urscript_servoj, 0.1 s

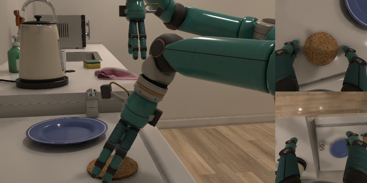R joints 115 64 -53 88 -81 115 144, 534 -207 195, 0 0 -100, 0 100 0, 126, tips 0 -75 146, 12 74 147, -12 74 147. L joints 101 60 -67 97 -111 73 -48, 641 142 20, 44 -11 -89, -34 -94 -6, 119, tips 0 69 146, 12 -67 146, -12 -67 146. Torso joints 382. Camera 695 717 286, -18 -96 -22, -98 18 0
servoj([2.0118, 1.1100, -0.9212, 1.5310, -1.4082, 2.0051, 2.5131]) # right
rq_move(0) # right
set_thumb([0.000, -0.075, 0.146]) # right
set_index([0.012, 0.074, 0.147]) # right
set_middle([-0.012, 0.074, 0.147]) # right
servoj([1.7629, 1.0485, -1.1623, 1.6933, -1.9409, 1.2665, -0.8460]) # left
rq_move(14) # left
set_thumb([0.000, 0.069, 0.146]) # left
set_index([0.012, -0.067, 0.146]) # left
set_middle([-0.012, -0.067, 0.146]) # left
set_torso([0.382])

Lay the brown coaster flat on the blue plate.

servoj([1.7638, 1.0472, -1.1637, 1.6928, -1.9429, 1.2677, -0.8454]) # left
rq_move(31) # left
set_thumb([0.000, 0.062, 0.145]) # left
set_index([0.012, -0.061, 0.146]) # left
set_middle([-0.012, -0.061, 0.146]) # left
